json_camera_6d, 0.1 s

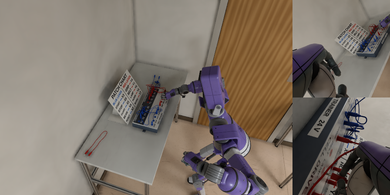R 144 -21 1975, -70 -10 70, -63 55 -55, 1, tips 17 34 107, 18 55 109, 7 45 63, -10 43 56. L 223 349 1134, -14 53 83, 55 74 -38, 10, tips 17 -29 106, 18 -65 107, 6 -43 74, -10 -40 66. Base. Camera 1466, -1 -71 -70
{"right": {"position": [0.144, -0.021, 1.975], "rotation": [0.334, 0.829, 0.449, -0.626, 0.551, -0.552], "gripper": 0.001, "thumb": [0.017, 0.034, 0.107], "index": [0.018, 0.055, 0.109], "middle": [0.007, 0.045, 0.063], "ring": [-0.010, 0.043, 0.056]}, "left": {"position": [0.223, 0.349, 1.134], "rotation": [0.824, -0.402, 0.399, 0.548, 0.744, -0.383], "gripper": 0.010, "thumb": [0.017, -0.029, 0.106], "index": [0.018, -0.065, 0.107], "middle": [0.006, -0.043, 0.074], "ring": [-0.010, -0.040, 0.066]}, "base": [0.000, 0.000, 0.000]}

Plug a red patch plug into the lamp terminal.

{"right": {"position": [0.144, -0.022, 1.973], "rotation": [0.334, 0.829, 0.449, -0.626, 0.551, -0.552], "gripper": 0.000, "thumb": [0.018, 0.040, 0.105], "index": [0.019, 0.049, 0.106], "middle": [0.007, 0.045, 0.064], "ring": [-0.010, 0.043, 0.057]}, "left": {"position": [0.223, 0.349, 1.134], "rotation": [0.824, -0.402, 0.399, 0.548, 0.744, -0.383], "gripper": 0.011, "thumb": [0.017, -0.029, 0.107], "index": [0.017, -0.065, 0.107], "middle": [0.006, -0.043, 0.074], "ring": [-0.010, -0.040, 0.066]}, "base": [0.000, 0.000, 0.000]}
